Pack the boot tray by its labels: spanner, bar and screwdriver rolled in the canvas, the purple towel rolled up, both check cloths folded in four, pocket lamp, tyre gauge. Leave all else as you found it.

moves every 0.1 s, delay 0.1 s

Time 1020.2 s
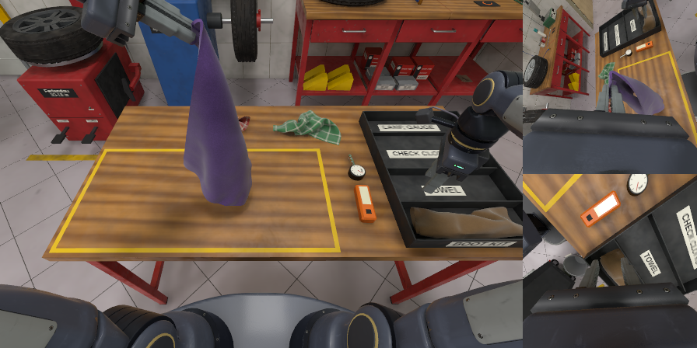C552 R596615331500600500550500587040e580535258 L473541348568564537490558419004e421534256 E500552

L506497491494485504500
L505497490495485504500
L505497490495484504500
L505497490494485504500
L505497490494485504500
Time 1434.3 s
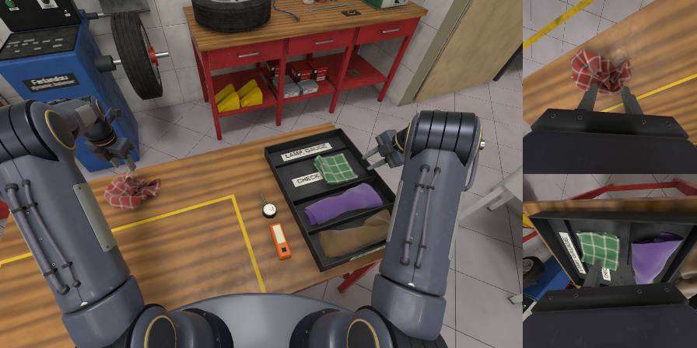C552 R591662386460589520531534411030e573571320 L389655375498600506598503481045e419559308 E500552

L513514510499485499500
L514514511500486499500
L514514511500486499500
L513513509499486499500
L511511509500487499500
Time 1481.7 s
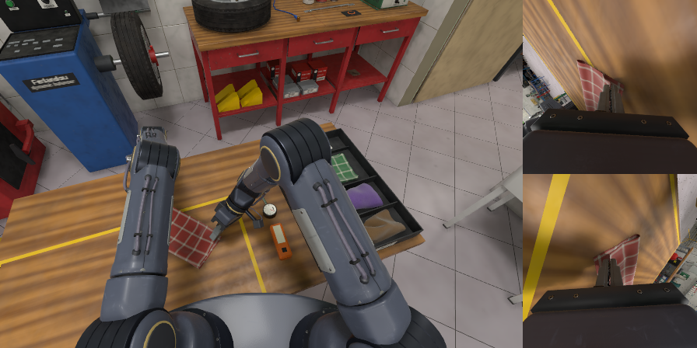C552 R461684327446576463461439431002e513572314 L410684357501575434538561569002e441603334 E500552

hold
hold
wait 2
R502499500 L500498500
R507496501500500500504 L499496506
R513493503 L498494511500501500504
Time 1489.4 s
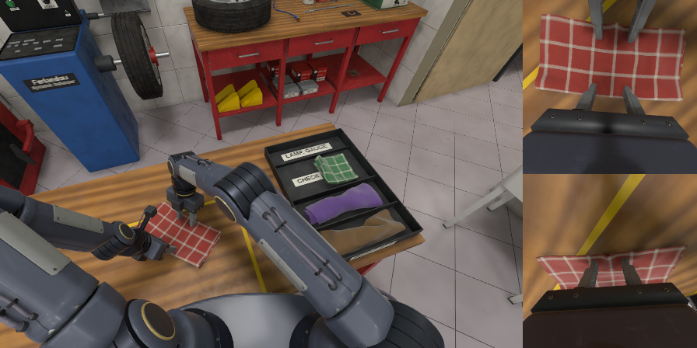C552 R436688343485595473588500453043e492593309 L425688322517593532589500454046e396559287 E500552

hold
R501502499500500500495 L501502499500500500495
hold
hold
hold
hold
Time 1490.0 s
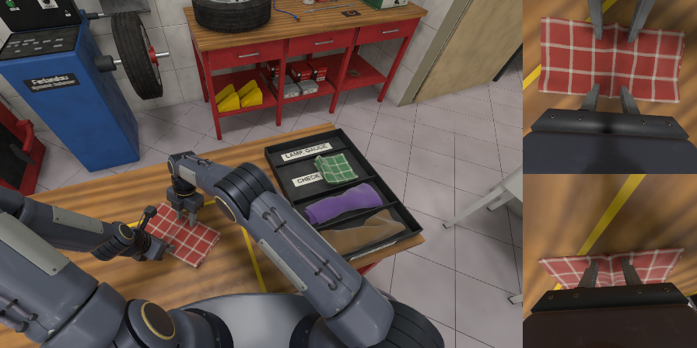C552 R436688343485595473588500453038e492594309 L425688322517593532589500454038e396559287 E500552

hold
R501502498500500499494 L501502499500500500494
hold
R502502499500500500500
R502502499
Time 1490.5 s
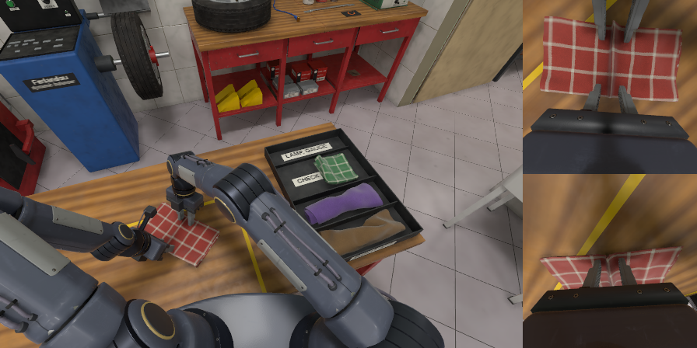C552 R436688343486595473588500453032e492594309 L425688322517593532589500453032e396559286 E500552

R501502498500500500494 L501502499499500500494
hold
hold
R502502499
R502502499500500500495 L501502499500500500495
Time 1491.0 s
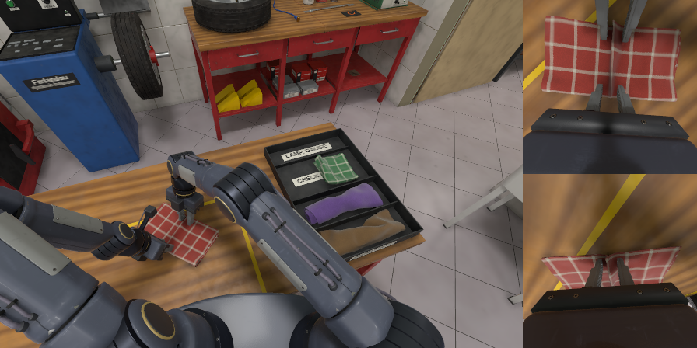C552 R436688343486595473588500453026e492594309 L425688322517593532589499453027e396559287 E500552

hold
L501502499
hold
R501502499500500500494 L501502499500500500493
hold
hold
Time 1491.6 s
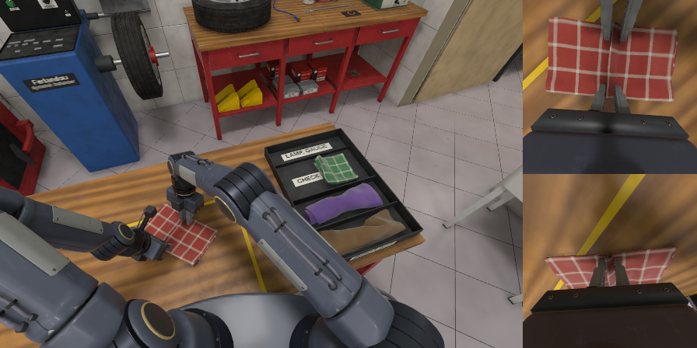C552 R436688343485595473588500453016e492594309 L425688322517593532588500453016e396559287 E500552

hold
R501502498500500500494 L501502499500500500494
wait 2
R501502499
R501502499500500500496 L500502500499500500495
hold
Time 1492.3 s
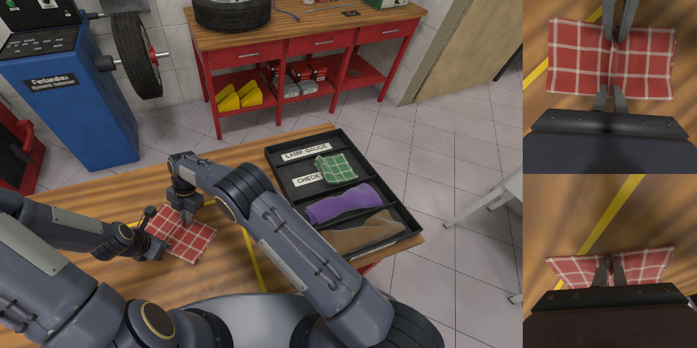C552 R436687343485595473588500453011e492594309 L425688322518593532588500453012e396559286 E500552

R501502499500500500503
L501502499
R502502498500500500495
hold
hold
hold
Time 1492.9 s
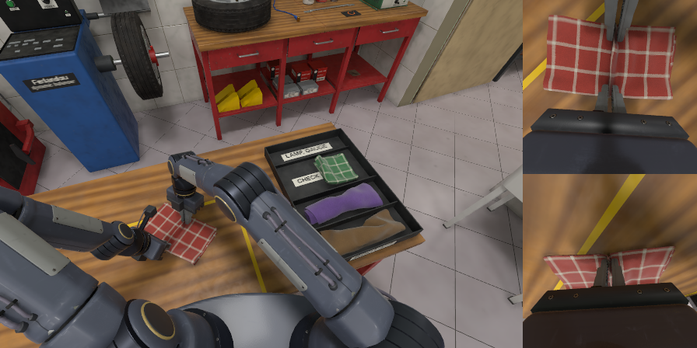C552 R436688343485595473588500453007e492593309 L425688322518593532588499453007e396559287 E500552

R501502499
hold
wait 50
R501497499 L501497499
R501491498 L501491499
R501483498 L501482499
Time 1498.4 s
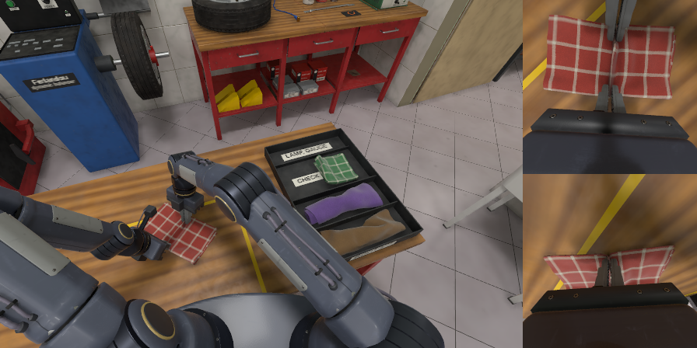C552 R436687343485595473588500453004e492593309 L425687322518593532588499453005e396558286 E500552

R501477498 L502475499
R501475499 L502474499
R502476499 L501475499
R501477499 L501476499
R500476498 L501476499
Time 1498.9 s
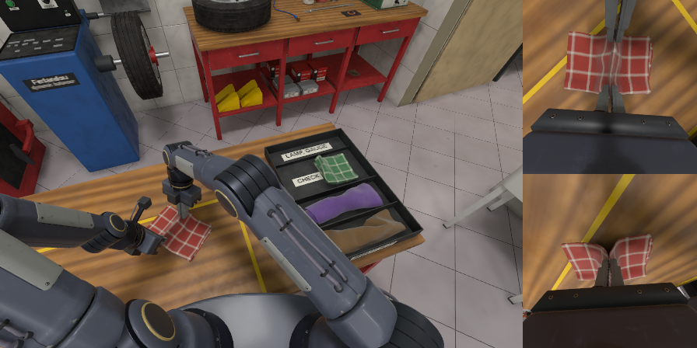C552 R436677343485595473588500453004e494586307 L425677322518593532588499453005e403548276 E500552

R501476498 L501477499
R501475499 L500476499
R501475499 L500476499
R501476499 L501476499
R501475500 L501476499
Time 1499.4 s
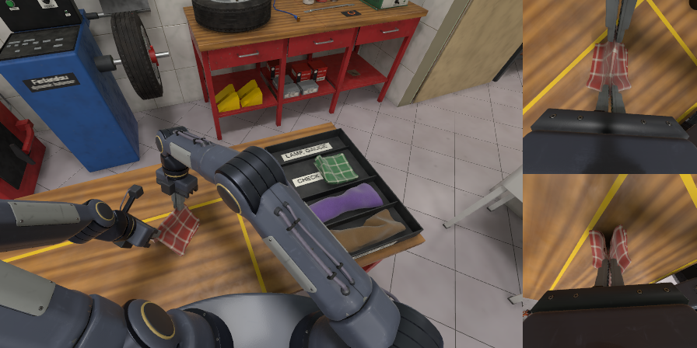C552 R436663342485595473588500453004e496579305 L425662322517593532588499453005e411540264 E500552

R500475500 L500476499
R501478499 L500478500
R502482499 L501481500
R502486499 L501486499
R501489498 L500490499
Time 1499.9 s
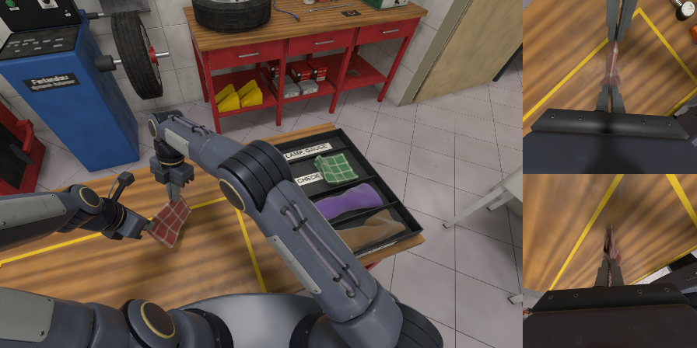C552 R436651343485595473588500453004e497574304 L424650322518593532588499453005e419535253 E500552

hold
R501498499 L501498500
hold
hold
R501499499
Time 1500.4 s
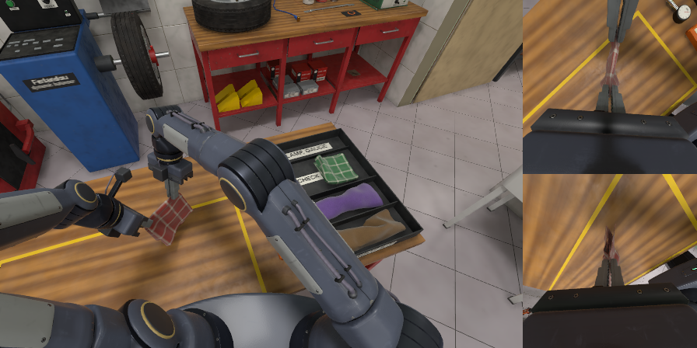C552 R436648342485595473588500453004e498573304 L424648322518593532588499453005e421534251 E500552

hold
hold
hold
hold
hold
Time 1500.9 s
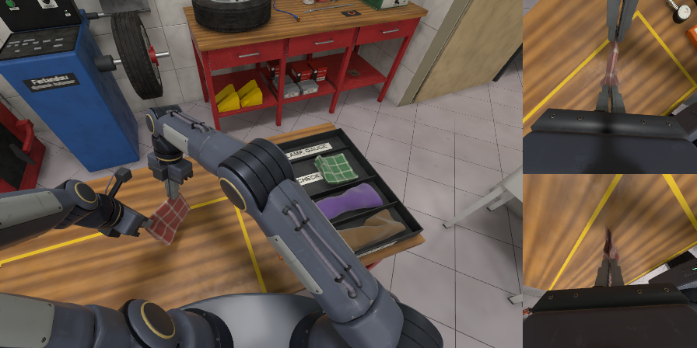C552 R436648342485595473588500453004e498573304 L424648322518593532588499453005e421534251 E500552

hold
hold
hold
hold
hold
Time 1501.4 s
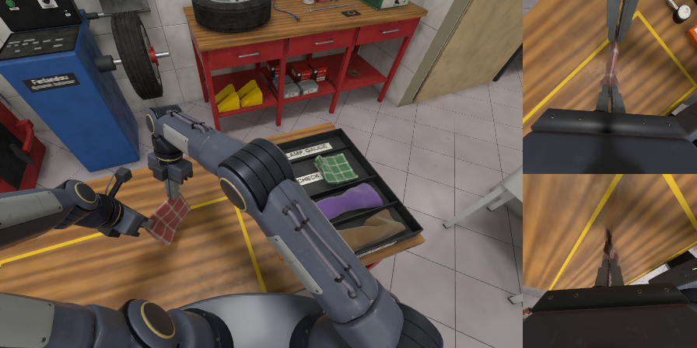C552 R436648342485595473588500453004e498573304 L424648322518593532588499453005e421534251 E500552

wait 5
R507498502501501500500 L506498501501501501500
R514496505501503501500 L511497505502503502500
R521494508502505503500 L517495510503505503500
R526494510503506504500e518477496 L522494514503506504500
R529493511503507504500 L523493515503507504500
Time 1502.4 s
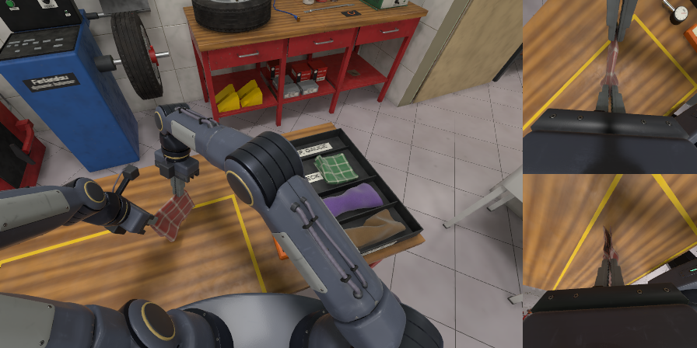C552 R441647345482595475586503449004e502568304 L428647324517593533586503450005e420535252 E500552

R529493511503507504500 L523493515503507504500
R529494512503507504500 L523494515503507504500
R528495512503507504500 L523495515504507504500
R527494512503507503500 L523495515504507504500
R528494513504507503500 L524495515503507504500
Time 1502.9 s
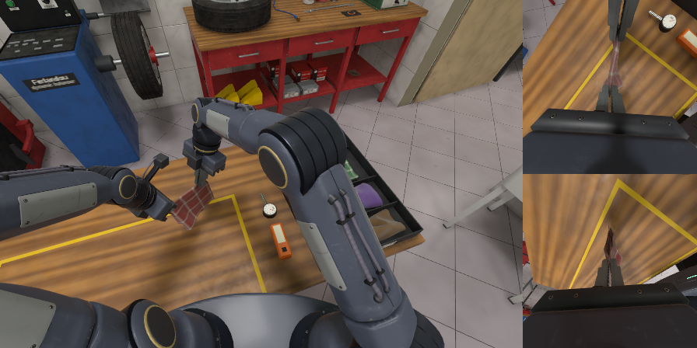C552 R454644351473595482579512440004e513557302 L439644332514592536579511440005e418536257 E500552

R528495513504507504500 L523496515503506504500
R528496514503507504500 L524496516503507504500
R527497513503507504500 L524497516503507504500
R526498512503507504500 L523499517503506504500
R527498513504506503500 L524499517504506503500
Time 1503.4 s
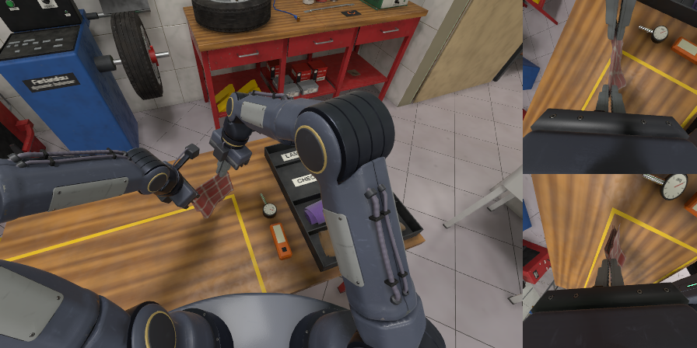C552 R470642359464593493568522430004e525551302 L453642343512591540569522430005e417538268 E500552

R527499514505505503500 L525498517505505503500
R527500514505504503500 L524497517505504503500
R527499514504505503500 L523498518505505503500
R526499514504505503500 L523499519505505503500
R526498516505505503500 L523499518504505503500
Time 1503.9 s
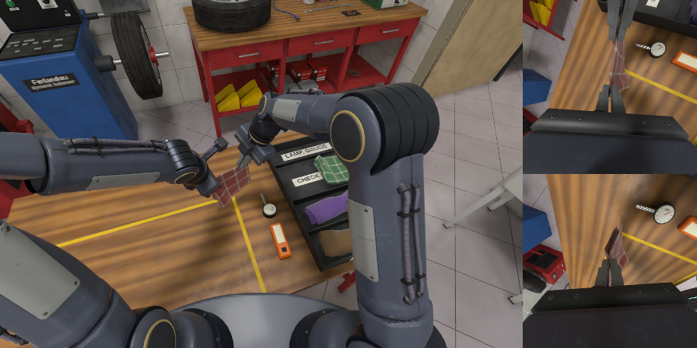C552 R485642367458591504559531426004e535548303 L466642353511588546560531426005e420540280 E500552

R526499516505505503500 L523498517504504503500
R526499517505505503500 L524498518505504503500
R526499518505505503500 L524499519505505503500
R526498517505505503500 L523499520505505503500
R526498517505505503500 L524499520505505503500
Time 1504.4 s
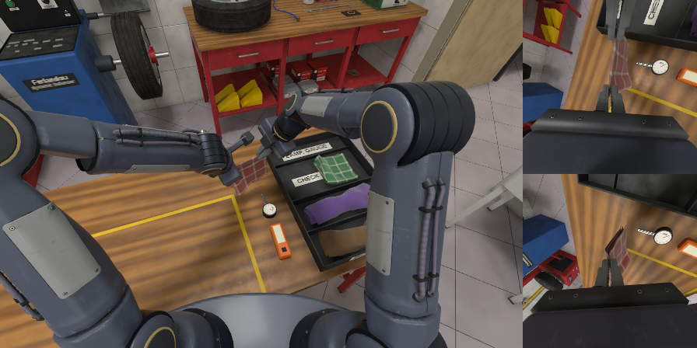C552 R499642377454587516550541424004e545548304 L478642364510585552551541424005e428543292 E500552

R526499517504505503500 L524498519505505503500
R525499517504504503500 L523497520505504503500
R525498519505505503500 L522498521505504503495
R525498518505505503500e511505505 L522499521504505503500
R525498518505505503500 L522499521505505503500
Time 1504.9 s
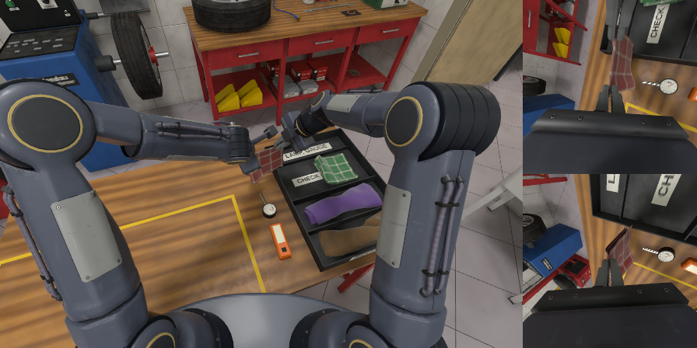C552 R513641387451583528541550424004e553550306 L491641376510580559542550424005e436547301 E500552

R526498518505504502500 L523499521505504502500
R527499518505504502500 L525499522504504502500
R529501518504504502500 L526501523504503502500
R531502519504504502500 L529502523505503501500
R528503519504503502500 L525503522505503501500
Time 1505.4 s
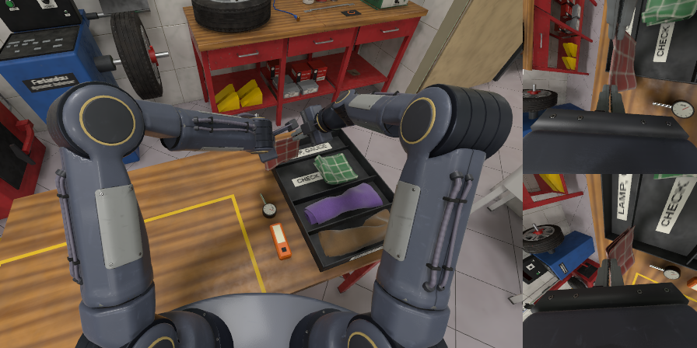C552 R528641398450578538533558425004e561553309 L505641389511576564533558425003e447554311 E500552

R524504520505503501500 L521504521504503502500
R518506519505504501500 L516505521504504502500
R512507518504504501500 L510507520504503502500
R503510517504502501500 L502511519504502501500
R497515517503501501500 L495515518503501501500
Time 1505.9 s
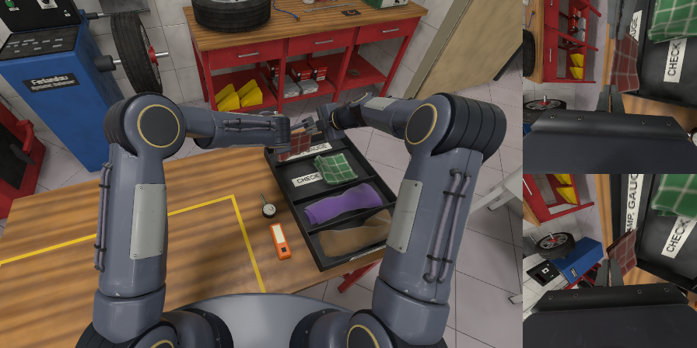C552 R539645409450573547526564428004e567560314 L516644401513572569527564428003e456562318 E500552

R495519514502501501500 L493517515
R496519511 L495518510501500500500
R498515505 L497516504
R500510501 L499511500501500500500
R500504499 L499505499
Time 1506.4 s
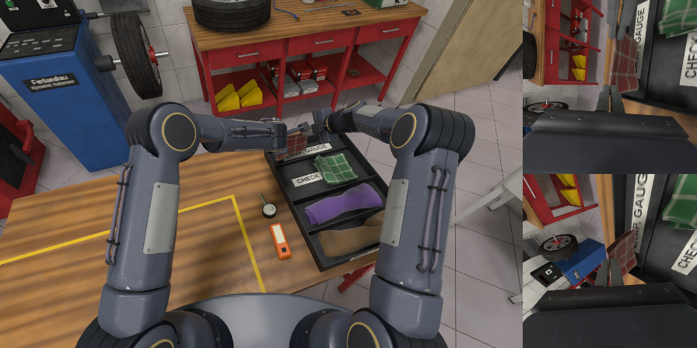C552 R538654416450571549525567430004e567570321 L515654408513570571526566430003e459569322 E500552

hold
hold
hold
hold
hold
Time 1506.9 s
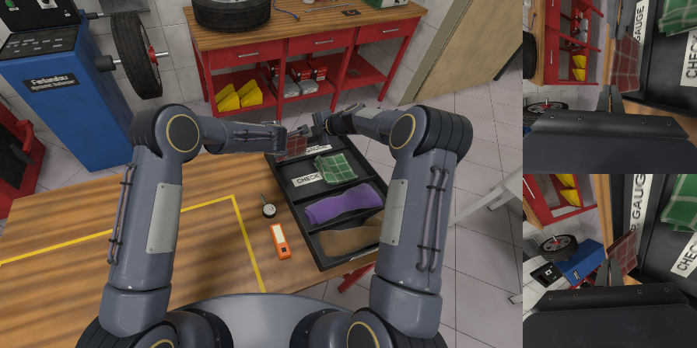C552 R538656416450571550525567430004e568570321 L515656408513569571526567430003e460570322 E500552

hold
hold
hold
hold
hold
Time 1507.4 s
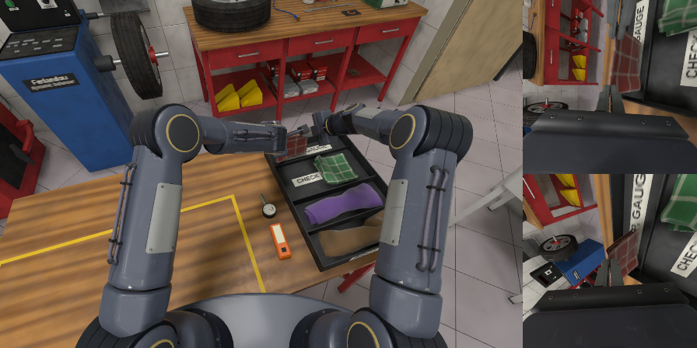C552 R538656416450571550525567430004e568570321 L515656408513569571526567430003e460570322 E500552

hold
hold
hold
hold
hold
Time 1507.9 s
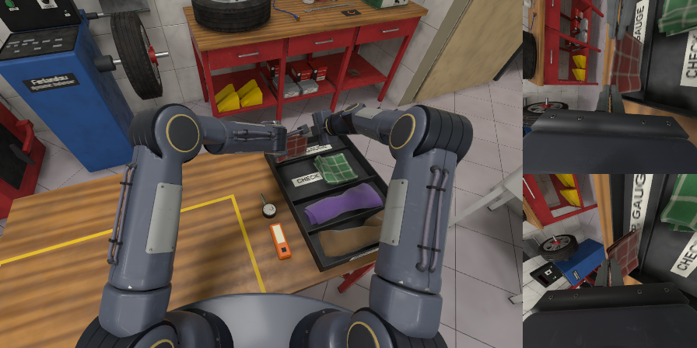C552 R538656416450571550525567430004e568570321 L515656408513569571526567430003e460570322 E500552

hold
hold
hold
R501500495 L500499495
R502500490 L501500490499500500500
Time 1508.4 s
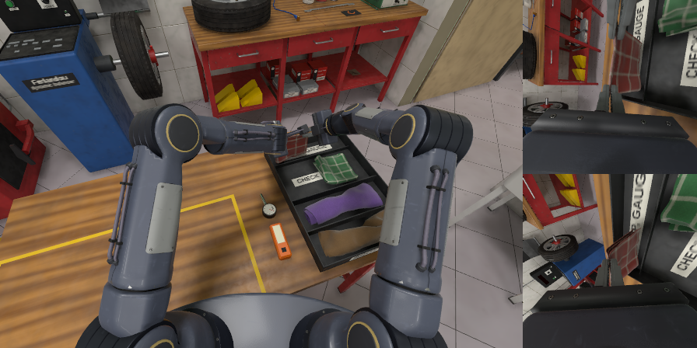C552 R538656416450571550525567430004e568570321 L515656408513569571526567430003e460570322 E500552

R504501485499500499500 L504501486498500500500
R505503483498500499500 L505502483498500499500
R506505482497500499500 L505504482498500499500
R506505482497500499500 L505506483498500499500
R505507482497500499500 L505508483497500500500
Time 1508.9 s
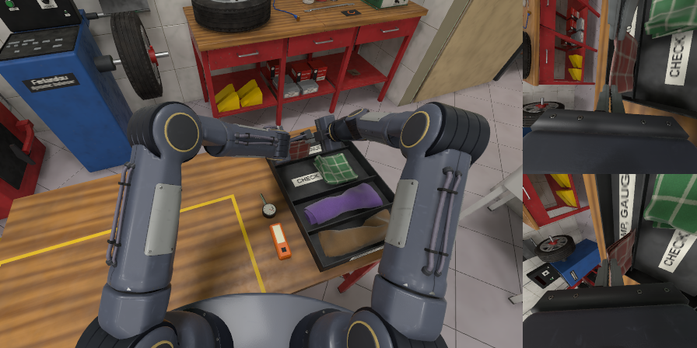C552 R540657409450573548525565428004e570567318 L517657401514571569526564428003e461568321 E500552

R505508483497500499500 L505508483497500499500
R504509484497500499500 L506509483497500499500e499503503
R504509484496500499500 L506510485496500499500e499505504
R504510485496500498500 L504512486496501499500
R503511486496500498500 L505512485496501498500
